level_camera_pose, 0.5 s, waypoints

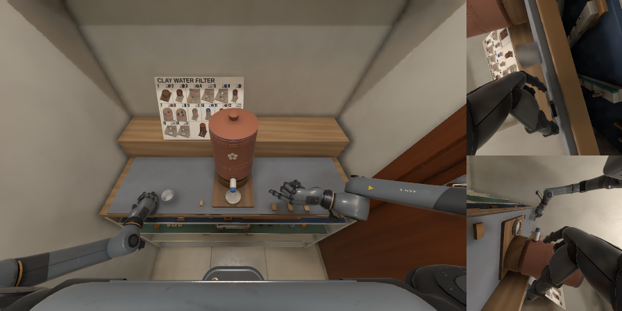R 205 553 306, -38 40 83, -92 -14 -35, 71, tips 16 -13 122, 29 106 123, 6 44 75, -13 40 67. L -422 693 313, -64 41 65, -67 12 -73, 49, tips 17 -2 124, 28 -91 125, 6 -44 75, -13 -40 67. Base. Head 0 50. Camera 726, 0 77 64, 100 0 0
R551638326462540583408486465071t500500500i500500500m500500500r500500500 L395673328436541565433512427049t500500500i500500500m500500500r500500500 B500500500 E500500

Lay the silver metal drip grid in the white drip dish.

Rm500500501 L395674328436541565433512427049r500499500 E501500
